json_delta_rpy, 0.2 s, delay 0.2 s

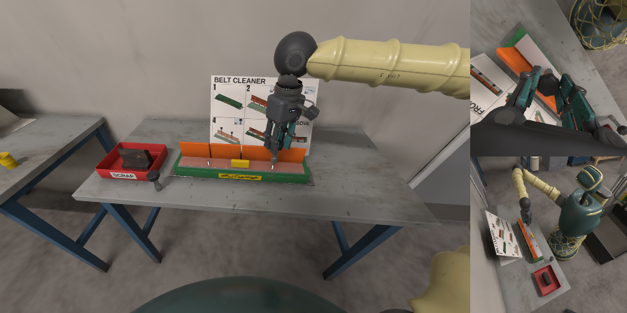R 536 -177 969, 0 0 -100, -40 91 0, 37. Camera 134 -9 1286, 74 -7 -67, -10 -99 0

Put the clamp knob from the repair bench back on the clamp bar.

{"arm": {"position": {"x": -0.7, "y": -0.9, "z": -2.8}, "grip": 0.25}}
